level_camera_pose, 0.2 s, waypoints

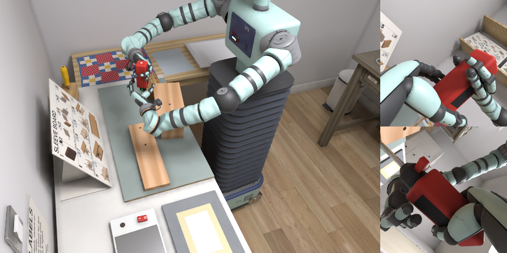R -165 690 965, -20 2 -98, 98 0 -20, 19, tips 12 26 102, 17 68 109, 3 46 104. L -158 739 988, 19 -19 96, 98 12 -17, 71, tips 13 2 104, 18 -83 106, 4 -81 105. Base. Camera 1867, 3 70 71, 100 -5 0
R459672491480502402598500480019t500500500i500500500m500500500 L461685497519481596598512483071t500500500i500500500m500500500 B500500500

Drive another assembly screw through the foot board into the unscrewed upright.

R459672492480502402598500480003t505537480i500485499m501491497 L461685497519481596598512483070i500501500
